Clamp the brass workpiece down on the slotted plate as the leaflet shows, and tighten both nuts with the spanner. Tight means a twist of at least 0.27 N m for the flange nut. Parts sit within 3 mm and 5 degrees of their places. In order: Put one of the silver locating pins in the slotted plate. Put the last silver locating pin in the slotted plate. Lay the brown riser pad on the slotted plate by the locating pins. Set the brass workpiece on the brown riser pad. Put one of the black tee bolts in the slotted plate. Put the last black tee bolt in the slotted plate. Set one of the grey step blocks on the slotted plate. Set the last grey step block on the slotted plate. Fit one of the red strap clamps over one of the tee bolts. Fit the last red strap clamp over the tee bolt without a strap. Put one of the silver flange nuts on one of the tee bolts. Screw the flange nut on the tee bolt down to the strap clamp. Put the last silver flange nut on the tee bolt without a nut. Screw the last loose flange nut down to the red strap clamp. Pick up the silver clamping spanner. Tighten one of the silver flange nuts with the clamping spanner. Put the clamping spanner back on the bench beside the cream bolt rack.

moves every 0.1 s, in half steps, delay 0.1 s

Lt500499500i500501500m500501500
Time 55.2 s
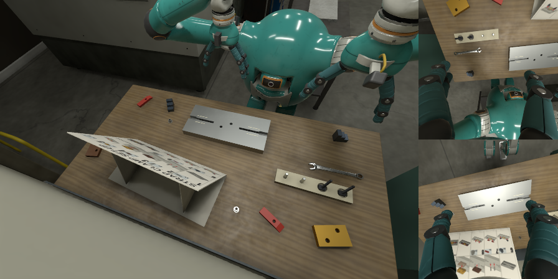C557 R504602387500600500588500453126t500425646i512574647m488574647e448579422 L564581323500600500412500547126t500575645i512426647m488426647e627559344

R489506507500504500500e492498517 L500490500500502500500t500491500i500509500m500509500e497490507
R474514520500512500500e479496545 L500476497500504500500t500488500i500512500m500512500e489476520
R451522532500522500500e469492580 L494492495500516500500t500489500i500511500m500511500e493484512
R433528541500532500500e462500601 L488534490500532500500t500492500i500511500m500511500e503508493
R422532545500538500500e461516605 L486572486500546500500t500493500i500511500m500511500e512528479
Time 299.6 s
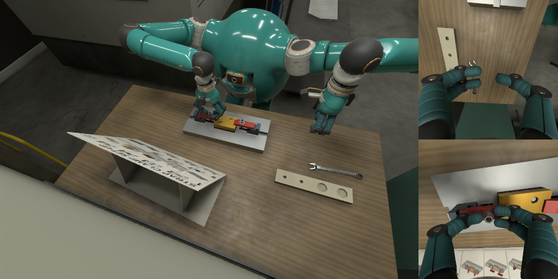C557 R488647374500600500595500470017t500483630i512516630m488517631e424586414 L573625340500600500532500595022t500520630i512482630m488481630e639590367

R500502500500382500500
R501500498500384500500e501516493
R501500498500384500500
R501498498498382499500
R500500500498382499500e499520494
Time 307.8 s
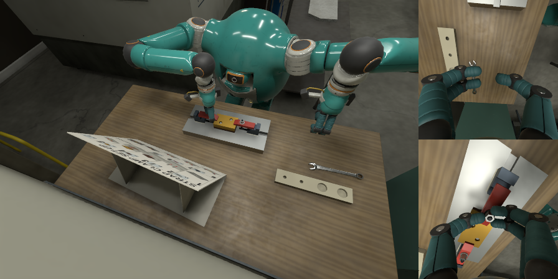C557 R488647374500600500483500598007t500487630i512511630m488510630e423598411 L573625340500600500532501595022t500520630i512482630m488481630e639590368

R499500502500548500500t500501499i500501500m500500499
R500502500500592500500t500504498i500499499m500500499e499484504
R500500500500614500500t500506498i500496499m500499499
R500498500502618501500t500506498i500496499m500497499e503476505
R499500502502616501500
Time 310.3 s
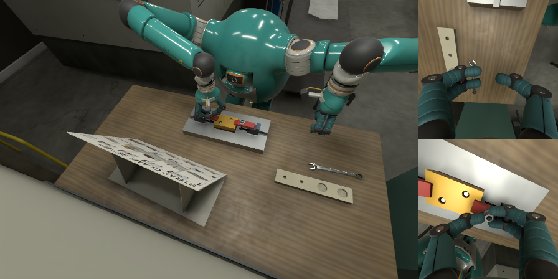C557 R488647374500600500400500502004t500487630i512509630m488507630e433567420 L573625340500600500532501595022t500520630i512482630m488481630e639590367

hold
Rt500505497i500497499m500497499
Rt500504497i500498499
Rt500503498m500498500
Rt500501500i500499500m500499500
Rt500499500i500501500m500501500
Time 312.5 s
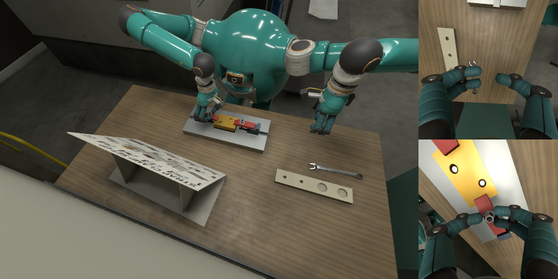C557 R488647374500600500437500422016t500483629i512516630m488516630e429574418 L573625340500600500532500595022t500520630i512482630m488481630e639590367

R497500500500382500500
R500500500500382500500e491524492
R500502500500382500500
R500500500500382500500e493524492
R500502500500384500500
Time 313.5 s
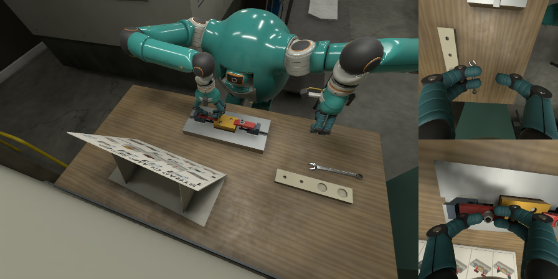C557 R488647374500600500600500493016t500483629i512516630m488516630e424589414 L573625340500600500532501595022t500520630i512482630m488481630e639590367

R501502498500382500500e497520495
R501502498500382500500
R501500498500384500500
R501498498500384500500e498518493
R500500500500382500500
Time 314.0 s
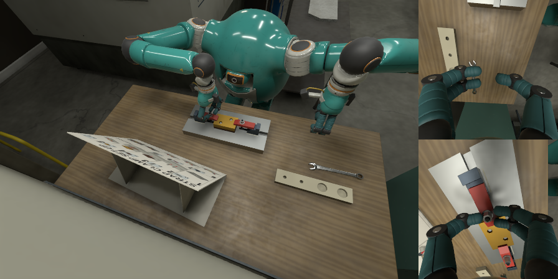C557 R488647374500600500552500585016t500483629i512516630m488516630e423595412 L573625340500600500532501595022t500520630i512482630m488481630e639590367

R502500501500390500500t500504500i500496500m500496500e501512496
R502502501500430500500t500505500m500495500
Ri500495500m500495500
R500500500t500504500i500495500m500495500
R500500500500508500500t500498500i500501500m500495500
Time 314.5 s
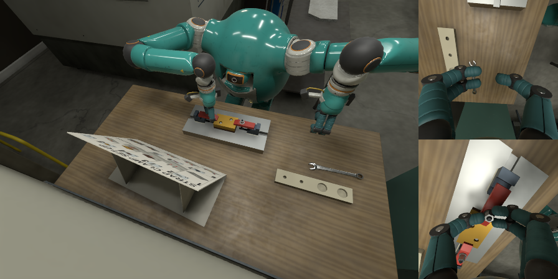C557 R488647374500600500481500598009t500486630i512513631m488512630e423598411 L573625340500600500532501595022t500520630i512482630m488481630e639590367

R500500500500548500500t500500499i500499499m500499499
R499500502500592500500t500503497i500498498m500498498
R499500502500614500500t500505497i500496498m500498498e498480506
R500500500500618500500
R500500500500618500500e502476507
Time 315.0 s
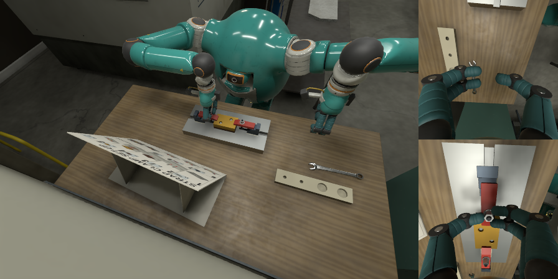C557 R488647374500600500536500593009t500486629i512513630m488510630e423595411 L573625340500600500532501595022t500520630i512482630m488481630e639589368

R499500502500618500500t500505497i500495498m500497498
R499500502500618500500
R499500502500618500500e505474507
R499500502501618498500
R500500503501616498500
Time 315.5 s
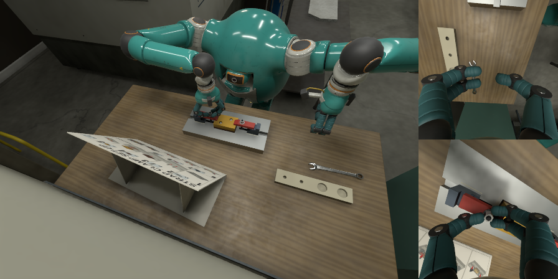C557 R488647374500600500599500510008t500486629i512512630m488510630e424589413 L573625340500600500532501595022t500520630i512482630m488481630e639590368

R502500501502616501500e505476507
R502500501502618501500
R502500501500618500500e508470509
R502500501500618500500
R502500501500618500500
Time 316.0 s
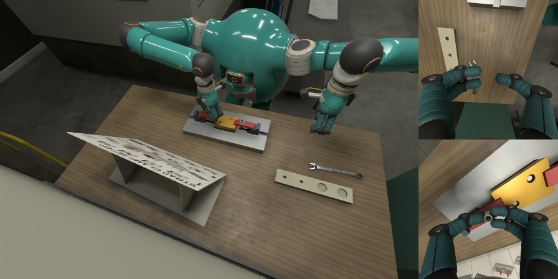C557 R487647374500600500555500417008t500486629i512512630m488511630e425583415 L573625340500600500532500595022t500520630i512482630m488481630e639590367

R503498500500618500500e512472507
R503498500500618500500
R500498500500618500500
R500498500500616500500e514470509
R502500501502616501500
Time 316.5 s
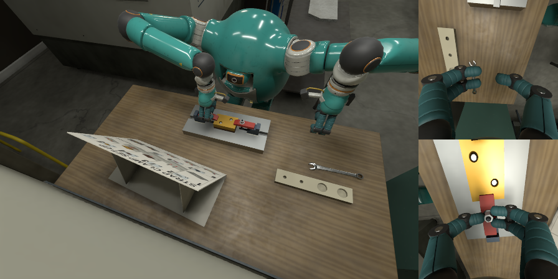C557 R488647374500600500451500413009t500486629i512512630m488511630e427576417 L573625340500600500532501595022t500520630i512482630m488481630e639590367

R503500500502618501500e518466509
R500500500500618500500
R502500501500618500500
R502500501500610500500e520470511
R502500501500568500500
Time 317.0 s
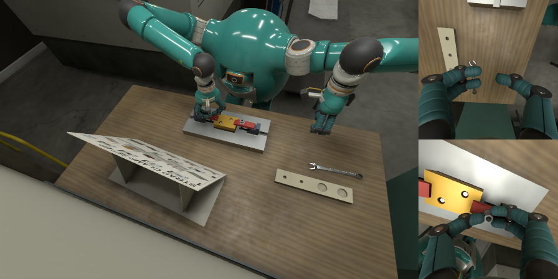C557 R488647374500600500400500503009t500486629i512512630m488512630e432568420 L573625340500600500532500595022t500520630i512482630m488481630e639590367

R502500501500526500500
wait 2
Rt500504498i500497498m500496498
Rt500501499i500499499m500498499
Rt500499500i500501500m500501500
Rt500498500i500502500m500502500
Rt500496500i500504500m500504500
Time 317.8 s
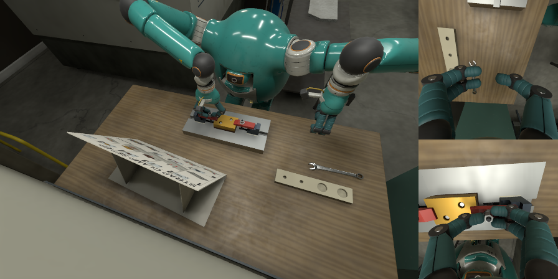C557 R488647374501600500406500534009t500485629i512512630m488512630e434565421 L573625340500600500532501595022t500520630i512482630m488481630e639590367

hold
Rt500498500m500503500
hold
R500500500500492500500
R500500500500452500500
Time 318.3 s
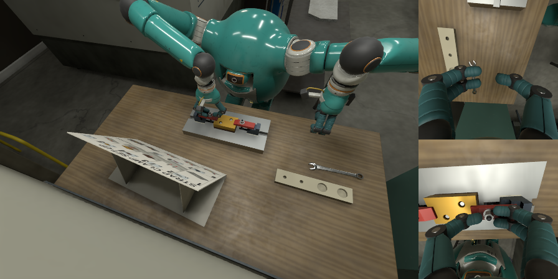C557 R488647374501600500406500533017t500482629i512516630m488516631e434565421 L573625340500600500532501595022t500520630i512482630m488481630e639590367

R500498500500412500500e485522493
R500500500500392500500
R500500500500388500500
R499500502500388500500e483528492
R497500500498388499500
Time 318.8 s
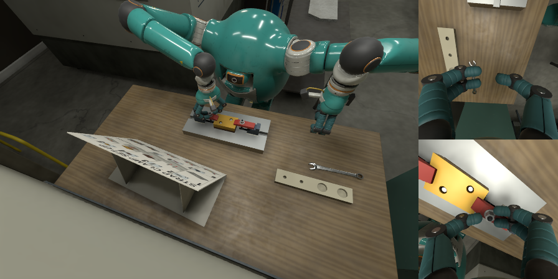C557 R488647374500600501409500459017t500482629i512516630m488516631e430571418 L573625340500600500532501595022t500520630i512482630m488481630e639590367

R499500502498386499500e487524494
R499502502500388500500
R500500500500388500500
R500500500500394500500t500505500i500496500m500496500e491524492
R500500500500434500500t500506500i500495500m500495500
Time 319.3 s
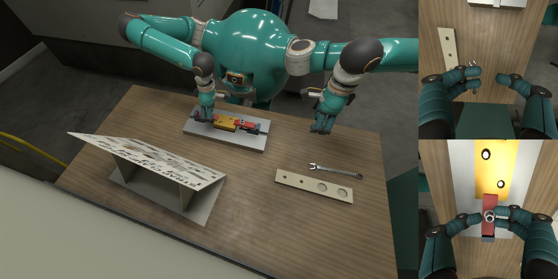C557 R488647375500600500489500401017t500482629i512516630m488516631e426579417 L573625340500600500532501595022t500520630i512482630m488481630e639590367

R500500500500476500500m500495500
Rt500504500i500495500m500499500
R500500500500508500500t500498500i500495500m500500499
R502500501500548500500i500495500
R503500500502588501500t500499500i500500499m500499499e512476504
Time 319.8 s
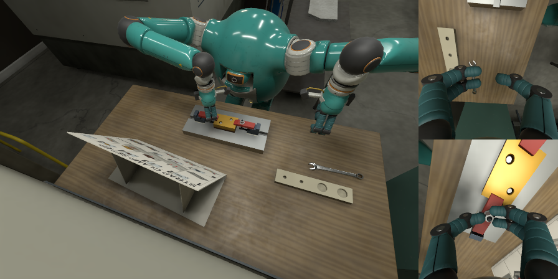C557 R487647375500600500517500401008t500487630i512510631m488514631e426580416 L573625340500600500532501595022t500520630i512482630m488481630e639590368

R503500500502608501500t500503499i500500499m500497499
R501500498500612500500t500505498i500499499m500495499
R500500500500612500500t500505497i500497498m500495498e511474509
R498500499500612500500m500494497
R500500500500612500500t500503499i500499500e515470510
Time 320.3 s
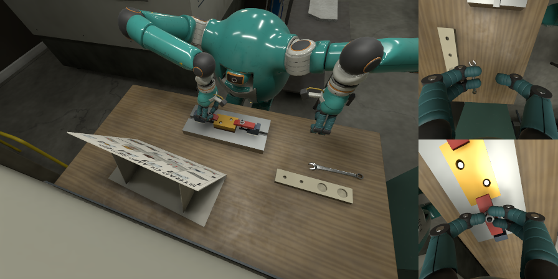C557 R488647374500600500431501428006t500487629i512508630m488514631e429574418 L573625340500600500532501595022t500520630i512482630m488481630e639590367

R500500500500612500500
R500498503500612500500e520468511
R500498503500606500500t500504498i500499499m500494497
R500500503500566500500i500499499
R500500503500524500500i500499500m500493497
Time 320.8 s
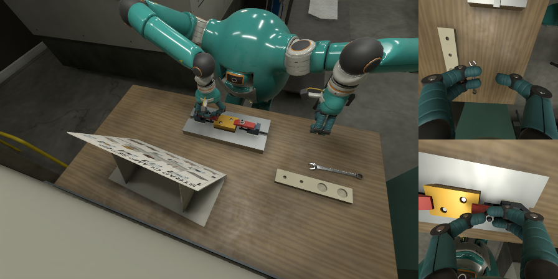C557 R488647374500600500402500522005t500488629i512506629m488513631e433566420 L573625340500600500532500595022t500520630i512482630m488481630e639590367

Rt500504498
hold
Rm500495498
Rt500501499m500498499
R500500503t500499500i500501500m500501500
Rt500498500i500503500m500502500
Rt500497500i500504500m500504500
Rt500496500i500505500m500505500
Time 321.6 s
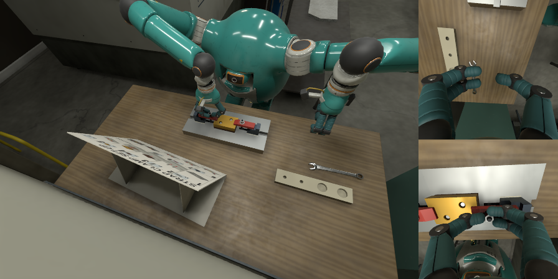C557 R488647374500600500405500532007t500486629i512507629m488514631e434565420 L573625340500600500532501595022t500520630i512482630m488481630e639590368

Rt500493500i500512501m500505500
Rt500495500i500514501m500502500
hold
Ri500503500
Ri500499500
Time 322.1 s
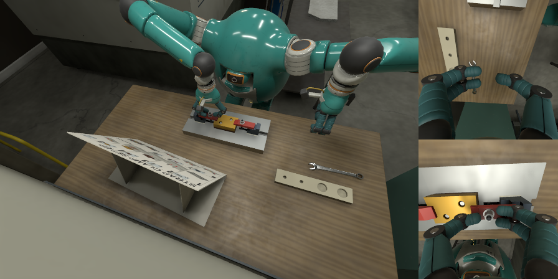C557 R488647374500600500405500532023t500480629i512521630m488519631e434565420 L573625340500600500532501595022t500520630i512482630m488481630e639590368

hold
Ri500498500
hold
R502500501
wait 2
R498476499 L500484500500496500500t500502500i500497500m500498500
R497450500 L501470498500490500500
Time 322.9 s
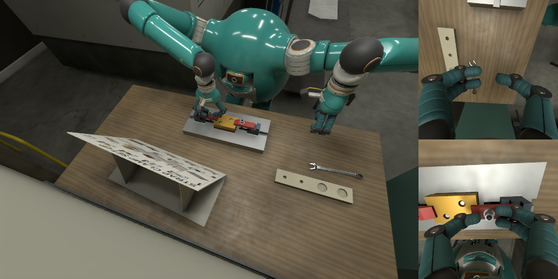C557 R488647374500600500405500532022t500479629i512519630m488519631e434565420 L573625340500600500532501595022t500520630i512482630m488481630e639590368

R493420502500502500500e502470530 L505476494500478500500
R485404509500504500500e498466540 L512492489500462500500
R459414531500506500500e472474560 L515508484500448500500
R431440557500506500500e440496575 L517518483500442500500
R410468573502506501500e419518584 L517522483500440500500
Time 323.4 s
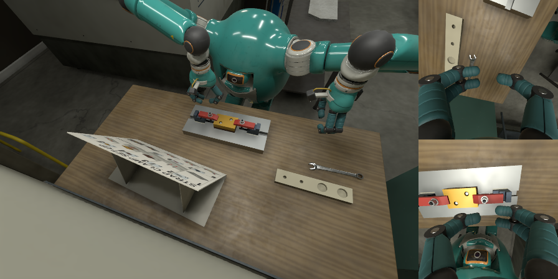C557 R484627377500600500406501535022t500479629i512519630m488519631e431559430 L575622338500600500505500600026t500522629i512479630m488479630e639590367

R403490578502508501500e421528591 L518522484500438500500
R403500578503508500500e423542595 L521524484500438500500
R404502577502506501500e431550598 L519526482500438500500
R400502579502506501500e443550606 L517526483500438500500
R400504581502508501500e455548616 L517524483500440500500
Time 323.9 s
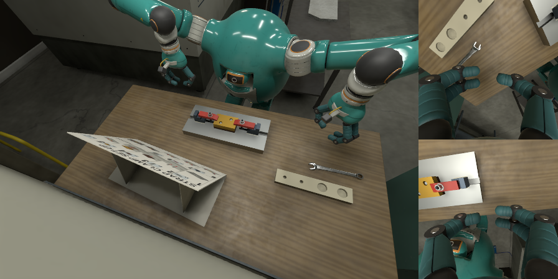C557 R459623398501600500409501540022t500479629i512519630m488519631e411568455 L580628333500600500450500586026t500522630i512479630m488479630e642589372

R402506580502508501500 L519522482500440500500
R406506578502506501500 L519522482500438500500
R405504575502506501500 L518522484500438500500
R405500572502508501500 L517522485500438500500
R416500566 L517522485500440500500
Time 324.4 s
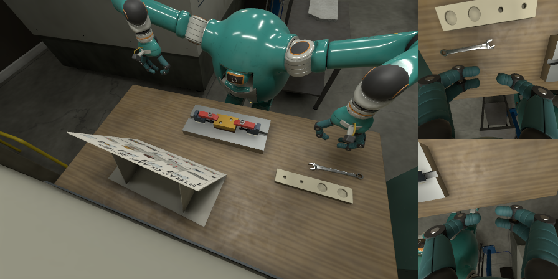C557 R432624419501600500411501546022t500479629i512519630m488519631e402582486 L585634329499600500411499545026t500522630i512479630m488479630e643588375

R432502558502504501500 L515524484500440500500
R448504545502504501500 L515524481498438499500e502502501
R461502533502504501500 L516524480498438499500e501504498
R476500517 L516526480500440500500
L518528484500438500500
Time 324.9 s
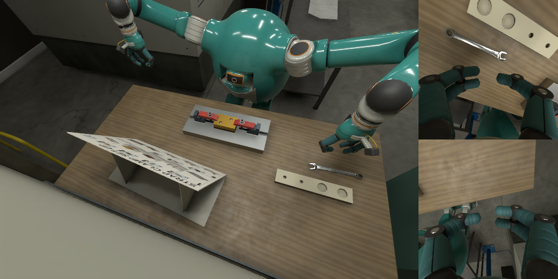C557 R415625434501600500414501550022t500479629i512519630m488519631e404593503 L590640324500600500401500489026t500522630i512479630m488479630e643588376

L517528485500438500500
L515526484500438500500
L515526484500438500500
L516528487500440500500
L514530489500440500500
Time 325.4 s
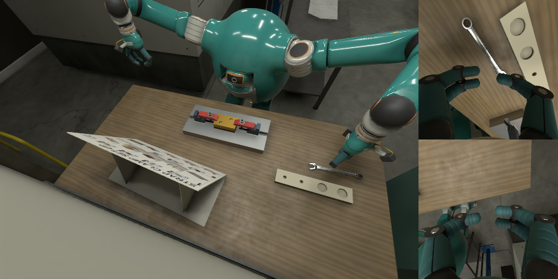C557 R414625434500600500414500551022t500479629i512519630m488519631e404593503 L594648319500600500423500436026t500522630i512479630m488479630e643587376

L513528490500440500500
L508526493500446500500
L503524497500456500500e501504498
L498524499498472499500e501508496
L497520497498488499500
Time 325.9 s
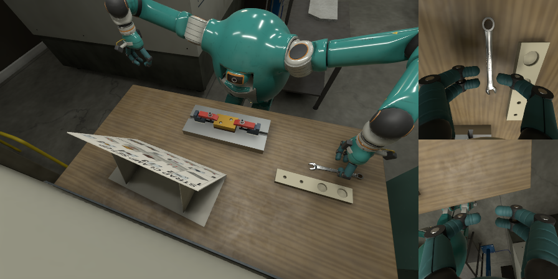C557 R414625434500600500414500551022t500479629i512519630m488519631e404593503 L597655317500600500464500407026t500522630i512479630m488479630e643587376

L498512499500496500500
hold
hold
hold
L503512500
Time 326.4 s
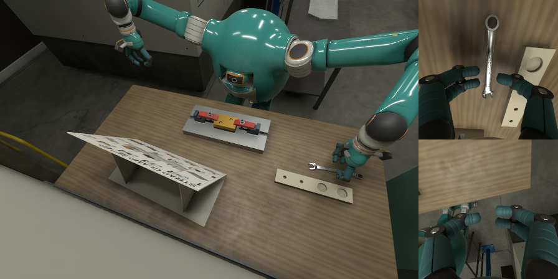C557 R414625434500600500414500551022t500479629i512519630m488519631e404593503 L596658317500600500470500405026t500522630i512479630m488479630e642588375

L503524500
L503528500
L501526498
L498522499
L498516499
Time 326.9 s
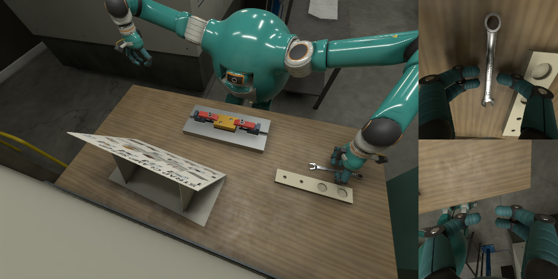C557 R414625434500600500414500551022t500479629i512519630m488519631e404593503 L597664317500600500470500405026t500522630i512479630m488479630e642588374

L500508500
hold
Lt500495500i500504500m500504500
Lt500494500
Li500504500m500505500
Lt500497500i500504500m500504500
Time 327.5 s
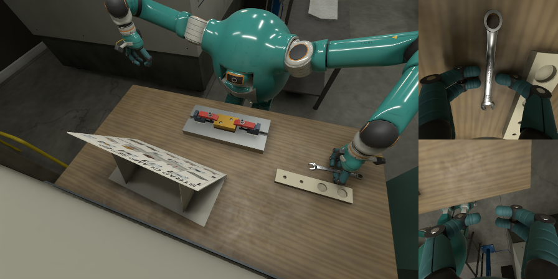C557 R414625434500600500414500551022t500479629i512519630m488519631e404593503 L597666317500600500470500405020t500519629i512481630m488482630e642588373

Lt500498500i500504500m500504500
Lt500498500i500504500m500504500
Lt500497500i500504500m500504500
Lt500497500i500504500m500504500
Lt500502500i500504500m500500501
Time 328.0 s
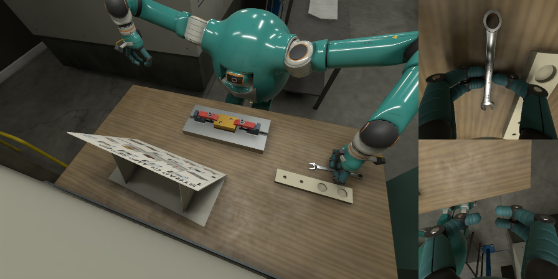C557 R414625434500600500414500551022t500479629i512519630m488519631e404593503 L597666317500600500470500405011t500515629i512487630m488487630e642588373

Lt500500499i500499500m500501500
Lt500498498i500501499m500502499
Lt500496499
Li500502499
Lm500502499
hold
Lm500503499
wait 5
L499500502
hold
L499498502
hold
hold
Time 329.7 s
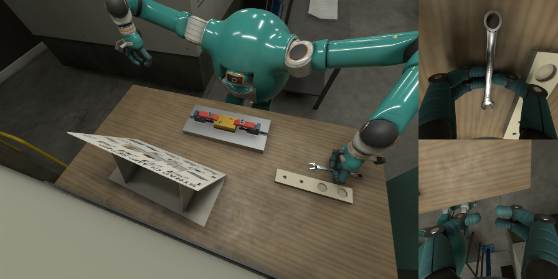C557 R414625434500600500414500551022t500479629i512519630m488519631e404593503 L597665317500600500469500405008t500514629i512489630m488489630e642588374

hold
L500498500
hold
hold
L500498500t500496498i500503499m500503498
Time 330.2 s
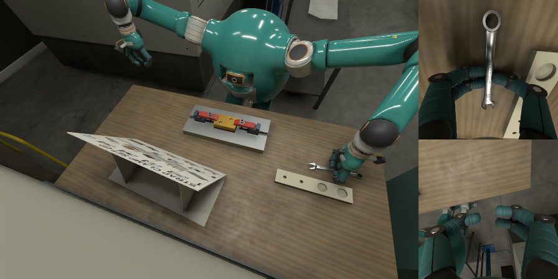C557 R414625434500600500414500551022t500479629i512519630m488519631e404593503 L597665317500600500469500405008t500514629i512489630m488489630e642588374

hold
L500496500
L500494500
L501492498
L501492498
L498494499
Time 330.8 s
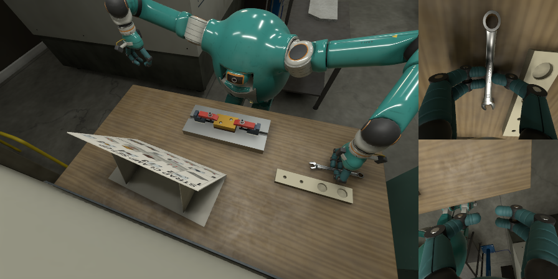C557 R414625434500600500414500551022t500479629i512519630m488519631e404593503 L597664317500600500470500405008t500514629i512489630m488489630e642588374

L498496499
hold
hold
hold
L499474502t500495498m500504498
L496446502500504500500t500495497
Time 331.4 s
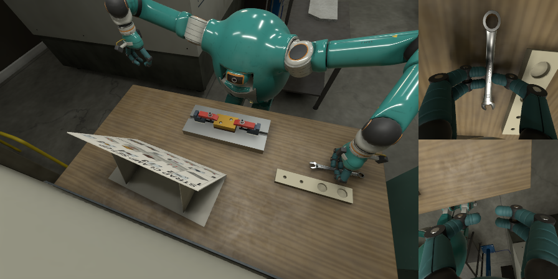C557 R414625434500600500414500551022t500479629i512519630m488519631e404593503 L597663317500600500469500405008t500514629i512489630m488489630e642588374

L493418502500518500500i500504499
L483402505500530500500m500505498
L455408515500538500500
L422430527500540500500
L394462532500540500500
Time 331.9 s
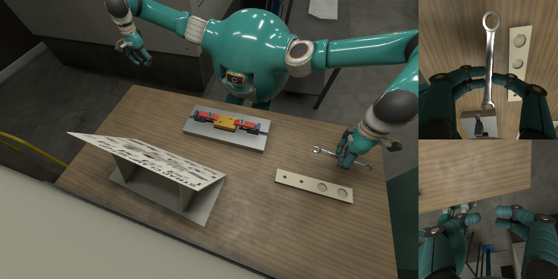C557 R414625434500600500414500551022t500479629i512519630m488519631e404593503 L589640319500600499448499414008t500513629i512489631m488489631e642587374

L380488537500540500500
L378502540501542498500
L381500542502542501500e434530416
L380498540502540501500e420524417
L380496537500540500500e406524419
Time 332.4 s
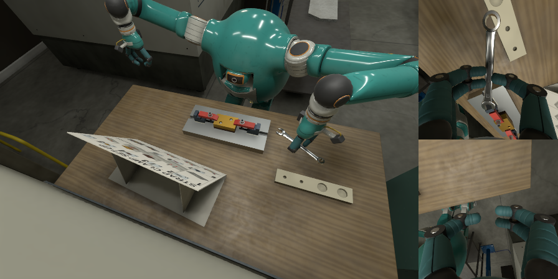C557 R414625434500600500414500551022t500479629i512519630m488519631e404593503 L558637330500600500420500440007t500513629i512489631m488489631e630595354

L388504533500538500500e403524429
L404510530502532501500e412520447
L427518526502526501500e434516464
L450526521500520500500e456514478
L471528513499512502500
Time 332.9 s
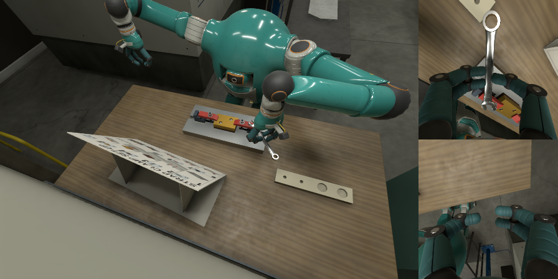C557 R414625434500600500414500551022t500479629i512519630m488519631e404593503 L533640338501600500406500467007t500513630i512489631m488489631e606600338

L489528507
L499516502
L500506500502500501500
L500500500
hold
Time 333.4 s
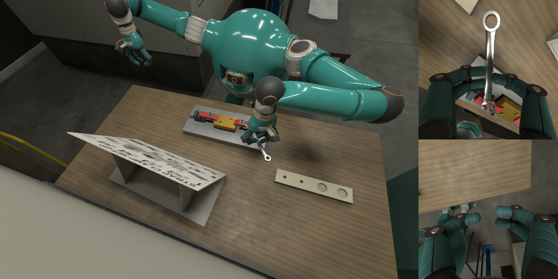C557 R414625434500600500414500551022t500479629i512519630m488519631e404593503 L530645339500600500405500470007t500513629i512489631m488489631e603602336

hold
L496502499501504496500
L492504501502508491500
L489504501503508490500
L492504501502508491500
L492502504
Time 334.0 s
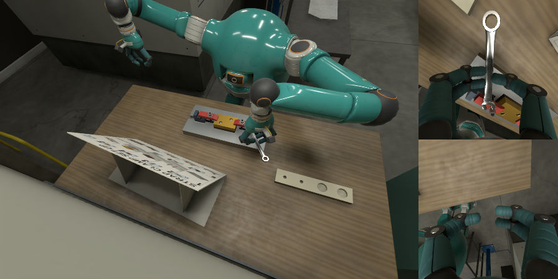C557 R414625434500600500414500551022t500479629i512519630m488519631e404593503 L529645339505600501403505474007t500513629i512489631m488489631e599603334

L492500507501502498500
L492498509
L494498508500498500500e496488499
L502500507500494500500e505482507
L508502506500490500500e511484506
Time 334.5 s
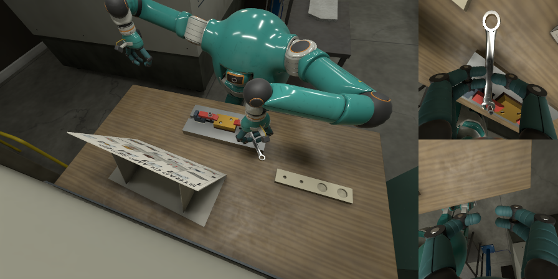C557 R414625434500600500414500551022t500479629i512519630m488519631e404593503 L527645341507600502403507476007t500513629i512489631m488489631e596602334

L507502503500492500500
hold
hold
hold
L502498501
L505498504500494500500
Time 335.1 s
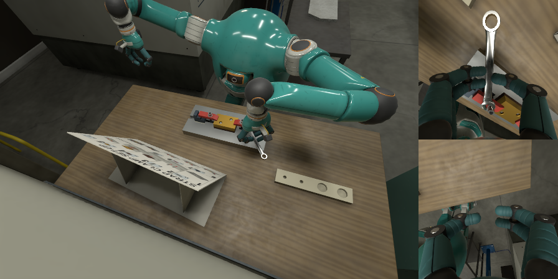C557 R414625434500600500414500551022t500479629i512519630m488519631e404593503 L528646342507600502404507472007t500513629i512489631m488489631e597601334

L508498506500488500500
L507500508500486500500
L507500508500486500500t500496498i500504497m500505497
L508500509500486500500
L508500509502486501500
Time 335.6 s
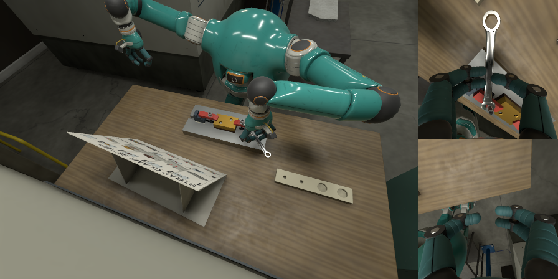C557 R414625434500600500414500551022t500479629i512519630m488519631e404593503 L530646343507600503408507462007t500513630i512489631m488489631e599600335

L507500508502486501500
L507500508500488500500
L505500509501488498500
L505500509503486497500
L505500509503486497500
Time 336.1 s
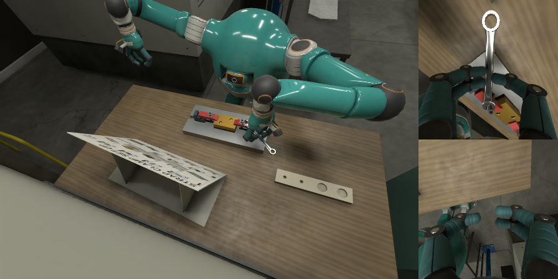C557 R414625434500600500414500551022t500479629i512519630m488519631e404593503 L532646345506600504413508451007t500514630i512489631m488489631e602600336

L504500508500488500500
L504500508499490502500
L504498508497490503500
L504498508497490503500
L502500507496492502500
